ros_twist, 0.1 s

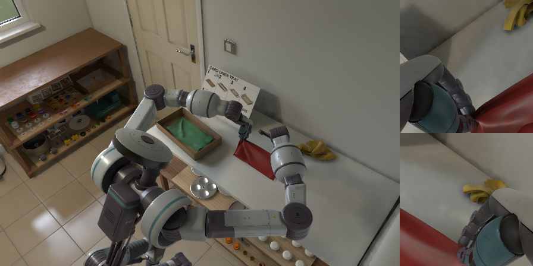R 802 -235 921, -21 -1 -98, 98 3 -21, 0, tips 23 51 151, 30 70 153, 6 70 153. L 792 5 920, -21 -1 -98, -98 -3 21, 0, tips 21 -51 151, 30 -68 154, 6 -67 153. Base. Camera -260 -816 2293, 47 53 -71, 71 -70 -6

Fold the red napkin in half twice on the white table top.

right_twist: {linear: {x: 0.073, y: 0.005, z: -0.042}, angular: {x: 0.00, y: 0.10, z: -0.01}}
right_gripper: {position: 0.000}
right_thumb: {thumb_x: 0.000, thumb_y: 0.000, thumb_z: 0.000}
right_index: {index_x: 0.000, index_y: 0.000, index_z: 0.000}
right_middle: {middle_x: 0.000, middle_y: 0.000, middle_z: 0.000}
left_twist: {linear: {x: 0.075, y: 0.007, z: -0.038}, angular: {x: 0.00, y: 0.08, z: 0.00}}
left_gripper: {position: 0.000}
left_thumb: {thumb_x: 0.000, thumb_y: 0.000, thumb_z: 0.000}
left_index: {index_x: 0.000, index_y: 0.000, index_z: 0.000}
left_middle: {middle_x: 0.000, middle_y: 0.000, middle_z: 0.000}
cmd_vel: {linear: {x: 0.000, y: 0.000}, angular: {z: 0.00}}
